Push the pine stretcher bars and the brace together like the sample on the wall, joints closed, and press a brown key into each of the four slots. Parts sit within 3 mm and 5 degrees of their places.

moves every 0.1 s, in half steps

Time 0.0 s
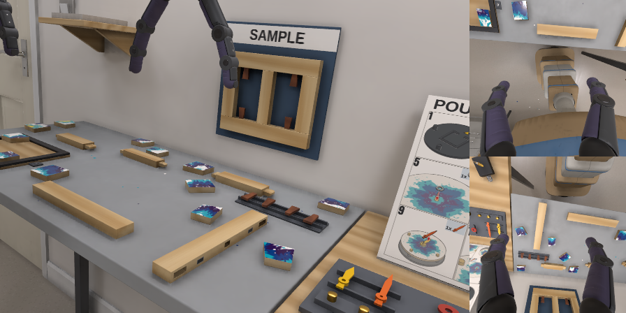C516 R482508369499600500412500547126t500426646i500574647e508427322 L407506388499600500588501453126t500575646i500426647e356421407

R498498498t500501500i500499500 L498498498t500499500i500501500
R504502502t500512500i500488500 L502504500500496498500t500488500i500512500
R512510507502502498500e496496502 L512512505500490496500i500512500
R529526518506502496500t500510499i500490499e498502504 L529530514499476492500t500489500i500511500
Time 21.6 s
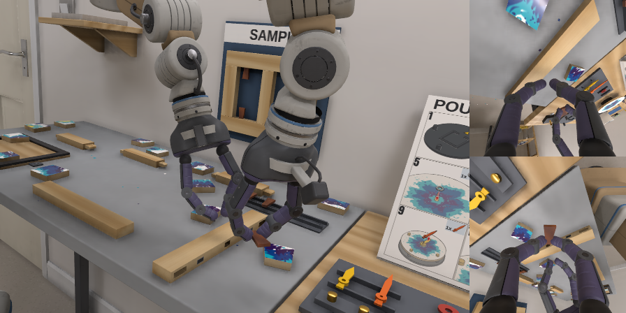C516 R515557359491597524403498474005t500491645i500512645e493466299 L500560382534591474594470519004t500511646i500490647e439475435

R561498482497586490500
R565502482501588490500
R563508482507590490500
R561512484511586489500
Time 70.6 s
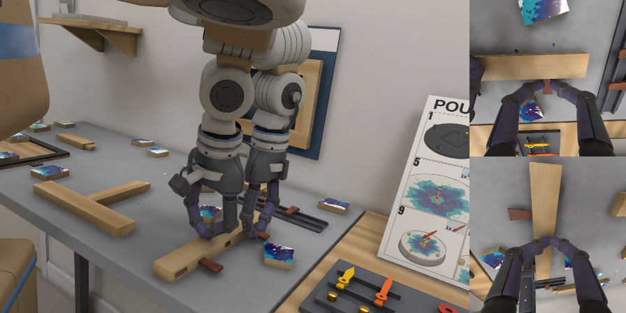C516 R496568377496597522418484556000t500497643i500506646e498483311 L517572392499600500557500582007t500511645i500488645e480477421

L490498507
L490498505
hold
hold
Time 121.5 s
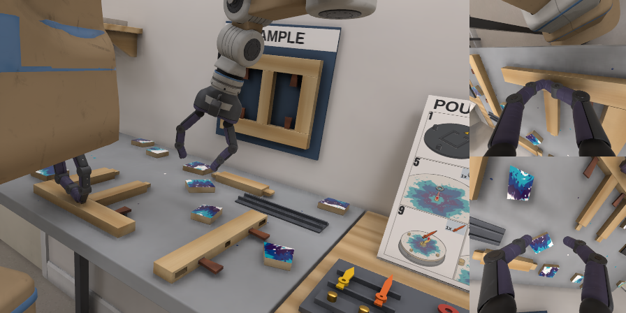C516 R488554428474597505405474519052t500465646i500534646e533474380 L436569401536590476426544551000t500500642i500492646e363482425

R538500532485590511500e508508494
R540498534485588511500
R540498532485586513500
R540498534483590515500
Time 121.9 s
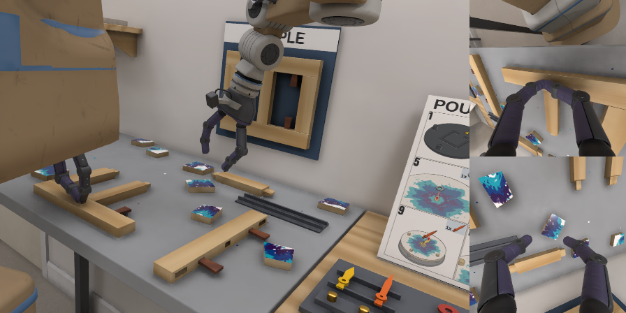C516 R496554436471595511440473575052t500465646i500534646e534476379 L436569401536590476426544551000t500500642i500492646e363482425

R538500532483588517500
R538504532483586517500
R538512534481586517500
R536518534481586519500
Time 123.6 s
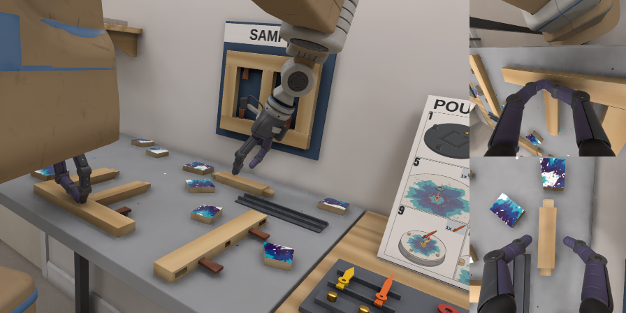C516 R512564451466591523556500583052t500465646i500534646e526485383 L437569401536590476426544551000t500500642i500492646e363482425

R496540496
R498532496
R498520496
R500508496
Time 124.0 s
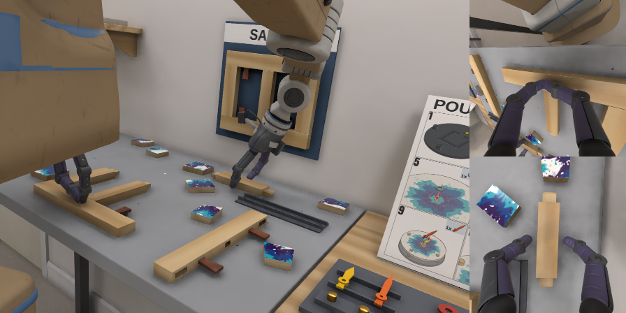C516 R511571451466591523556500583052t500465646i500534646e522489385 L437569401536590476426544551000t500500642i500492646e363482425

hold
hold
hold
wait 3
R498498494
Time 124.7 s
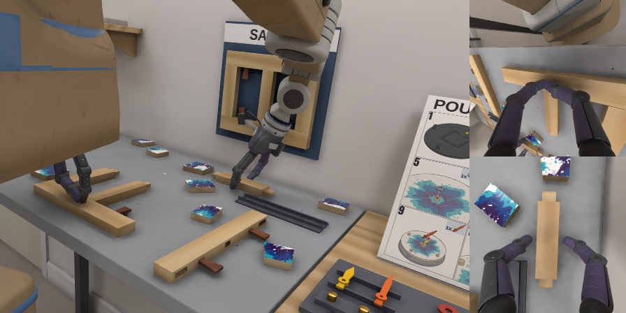C516 R511572451466591524556499583052t500465646i500534646e522489385 L437569401536590476426544551000t500500642i500492646e363482425

hold
R498498494
hold
hold
Rt500506500i500494500
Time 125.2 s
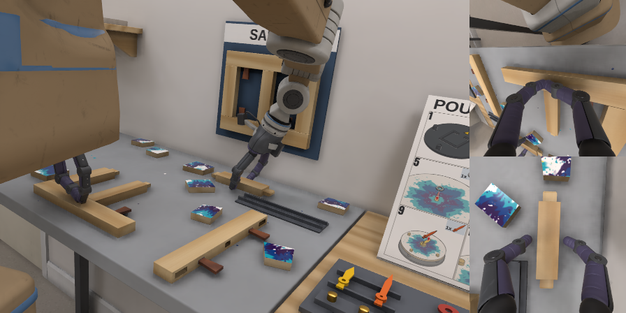C516 R511572451466591524556499583052t500465646i500534646e523489384 L437569401536590476426544551000t500500642i500492646e363482425

Rt500512500i500488500
Rt500512500
Rt500511500i500488500
Rt500507498i500488497
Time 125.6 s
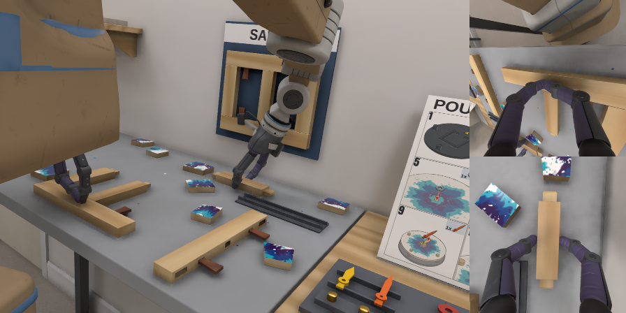C516 R511572451466591524556500583032t500476647i500525647e523489384 L437569401536590476426544551000t500500642i500492646e363482425

Rt500518492i500471488
Rt500529485i500458476
Rt500530485i500457475
R498494494t500531485i500456475
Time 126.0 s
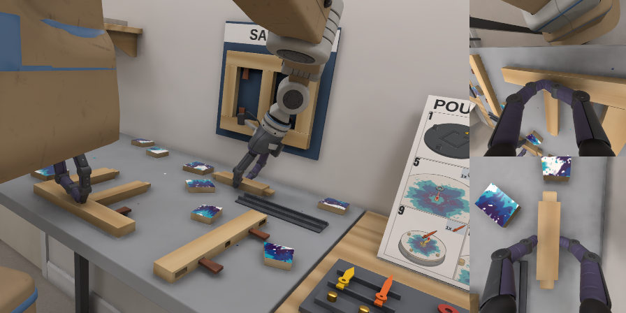C516 R511572451466591524556499583029t500478645i500523646e523489384 L437569401536590476426544551000t500500642i500492646e363482425

R498480496
R498462494
R495438490500494498500
R487424483500486496500e529462490
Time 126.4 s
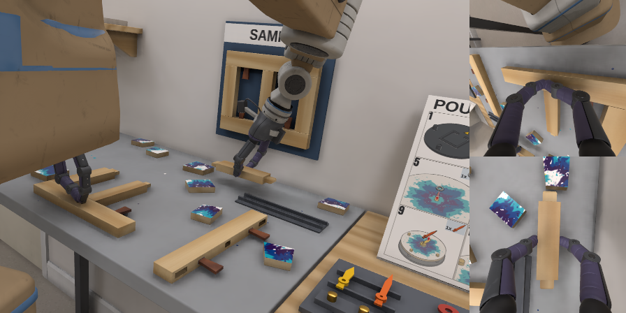C516 R510563450467591523554499584029t500478645i500523646e527486382 L437569401536590476426544551000t500500642i500492646e363482425

R472438468497468492500e520452495
R455462449497448488500e512454499
R442482434495430486500e495462508
R433494426495418488500e483464517
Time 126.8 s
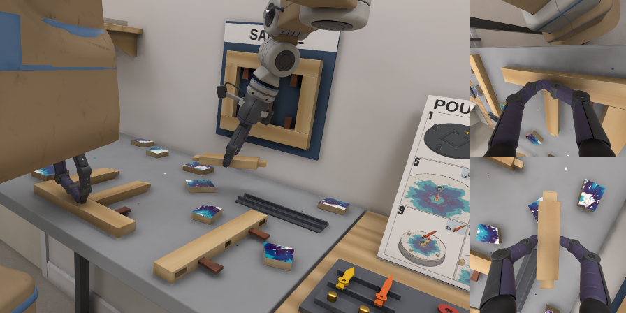C516 R501556439469595508517497599029t500478645i500523646e531477381 L437569401536590476426544551000t500500642i500492646e363482425

R429500422494414492500e473464522
R427504420492412497500e464466526
R429508422492412503500e458476529
R429512422490414507500e450486527
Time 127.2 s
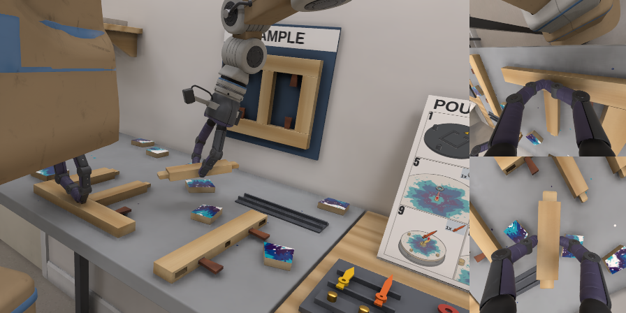C516 R486558422473595485454501589029t500478645i500523646e526471385 L437569401536590476426544551000t500500642i500492646e363482425

R433514428491418511500e448500529
R442514438491428513500e448506525
R457512451493446512500
R472506468495466508500
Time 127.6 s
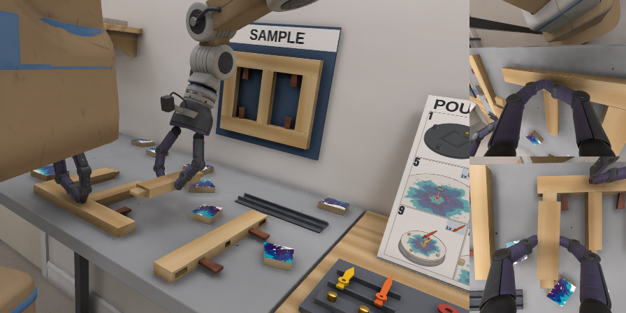C516 R475561410476592468420500559029t500478645i500523646e517471390 L437569401536590476426544551000t500500642i500492646e363482425

R487502483496484504500
hold
hold
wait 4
R502498500
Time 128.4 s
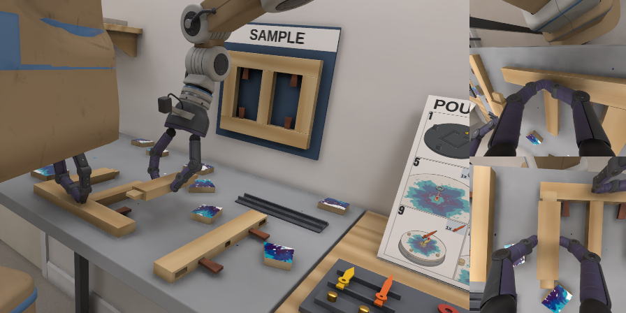C516 R474561409477591466417500556029t500478645i500523646e515471391 L437569401536590476426544551000t500500642i500492646e363482425

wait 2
R502498498
hold
R502500498
R502512498
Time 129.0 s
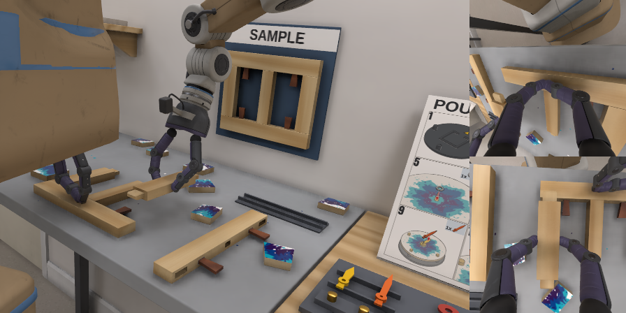C516 R474561409477591466417500556029t500478645i500523646e515471391 L437569401536590476426544551000t500500642i500492646e363482425

R502526498
R504534498
R506536498
R504530498
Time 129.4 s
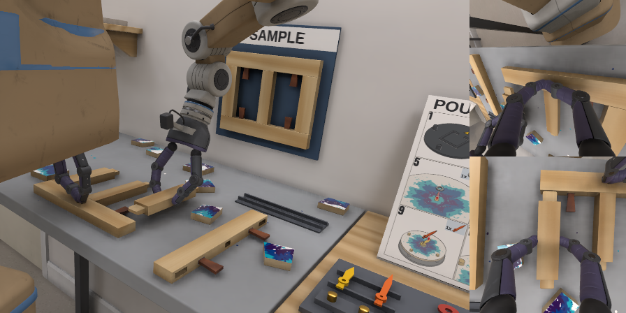C516 R475569409477591465417500556029t500478645i500523646e513476391 L437569401536590476426544551000t500500642i500492646e363482425

R502524498
R500514498
R500508498
hold
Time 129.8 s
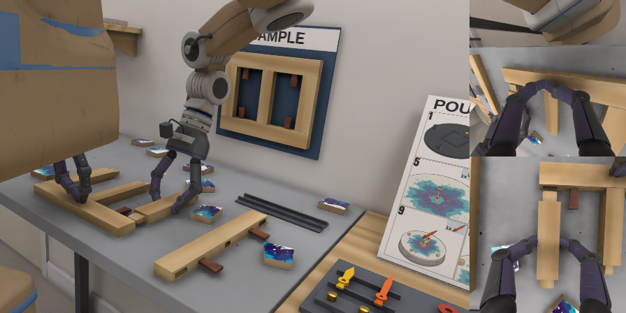C516 R475572409477591466417500556029t500478645i500523646e512478391 L437569401536590476426544551000t500500642i500492646e363482425

hold
hold
R502498496
hold
hold
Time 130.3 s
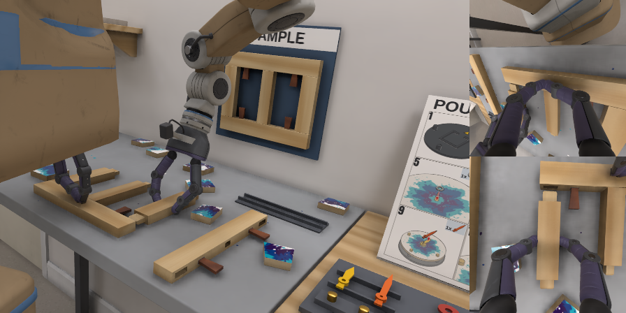C516 R475572409477591466417500556029t500478645i500523646e513478391 L437569401536590476426544551000t500500642i500492646e363482425

R500498498
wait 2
R500498494
R497498492
R495498490
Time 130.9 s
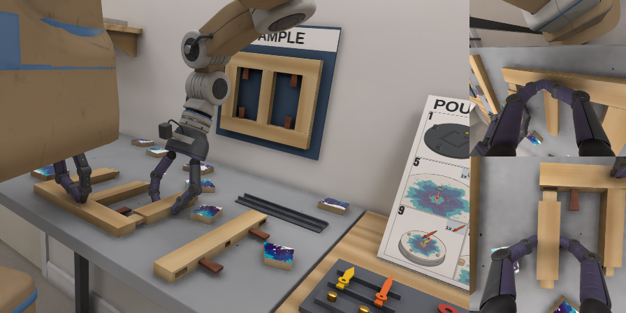C516 R474572408477591466417500556029t500478645i500523646e513479391 L437569401536590476426544551000t500500642i500492646e363482425

R493498488
R493498486
R493498486
R495498488
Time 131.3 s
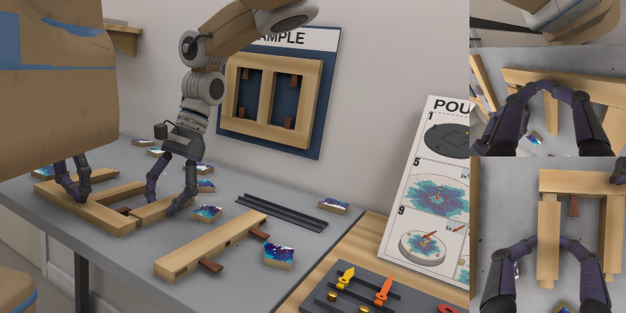C516 R473572406477591466417500556029t500478645i500523646e514479391 L437569401536590476426544551000t500500642i500492646e363482425

R495498486
R493498486
R493498486t500530486i500455474
R493498488
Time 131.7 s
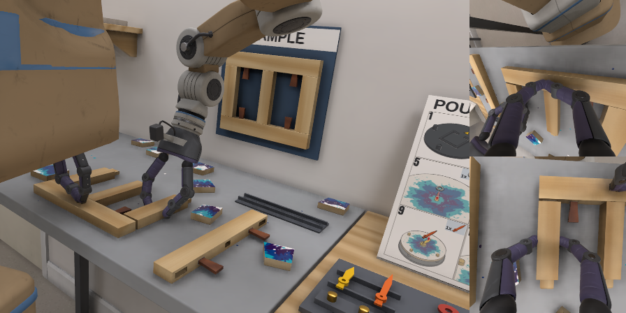C516 R472572404477591466417500556029t500478645i500523646e515479390 L437569401536590476426544551000t500500642i500492646e363482425

R495498488
R497498492
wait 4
R500498496500500500500t500516494i500475490
R502496496t500499500i500499500
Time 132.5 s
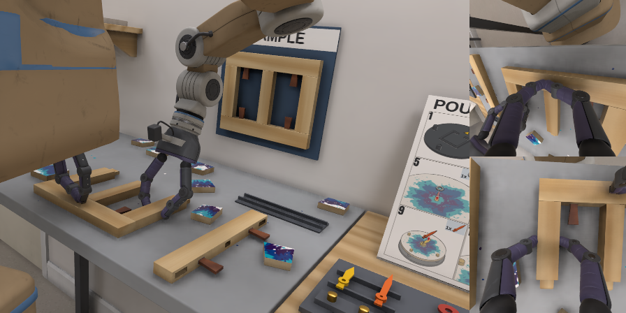C516 R471572403477591466417500556029t500478645i500524646e516479390 L437569401536590476426544551000t500500642i500492646e363482425

R502482496t500498500i500502500
R502464496t500496500i500503500
R504442496502494502500t500491500i500509500
R508430496504486504500t500490500
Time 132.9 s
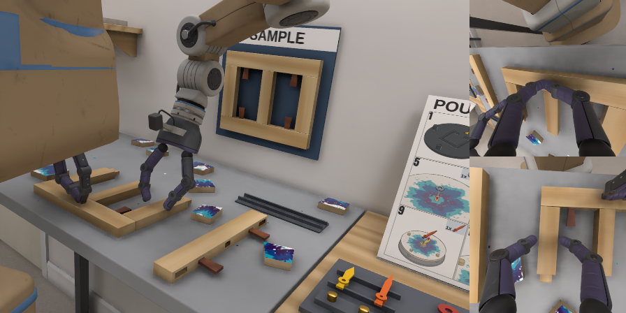C516 R471565403477591467416499555039t500472645i500528646e518475389 L437569401537590476426544551000t500500642i500492646e363482425

R516446493509468511500t500493500i500506500e518452493
R521468491515446517500e518462493
R529486486519430521500t500499501e521474491
R533494484522420525500e523478487
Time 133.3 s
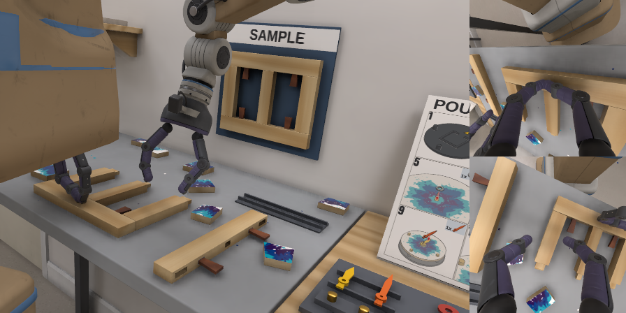C516 R476558401479592468404485522052t500465646i500534647e523467387 L437569401537590476426544551000t500500642i500492646e363482425

R537498484524414525500
R537498484526410524500
R535498484524410525500
R535498484521414523500
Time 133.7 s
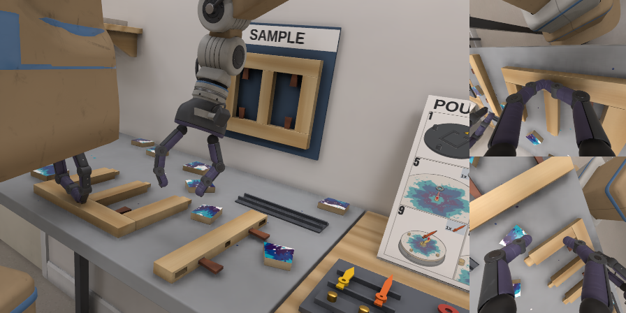C516 R484558398481594472415470457052t500465646i500534647e529463383 L437569401536590476426544551000t500500642i500492646e363482425

R535498484523410521500
R535498484523410521500e515476483
R535498484521410521500e521482481
R535498482521410519500e525496478
